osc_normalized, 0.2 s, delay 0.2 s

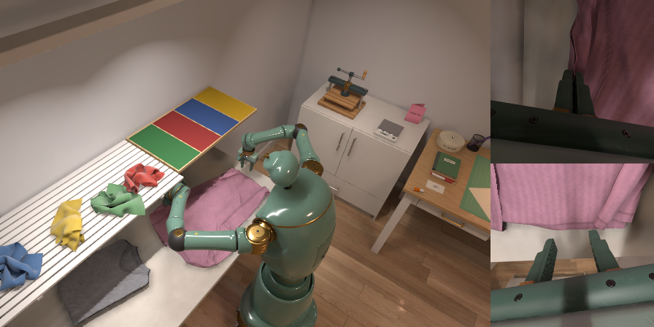R 486 -253 872, 0 0 -100, 98 17 0, 45. L 668 219 866, 59 -1 -81, -81 0 -59, 3. Base. Camera -234 966 2302, 37 -61 -70, -81 -58 8

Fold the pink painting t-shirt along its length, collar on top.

[0.000, 0.000, 0.000, 0.000, 0.000, 0.000, 0.18, -0.180, 0.010, 0.034, 0.007, 0.087, 0.000, 1.00, 0.000, 0.000, 0.000]
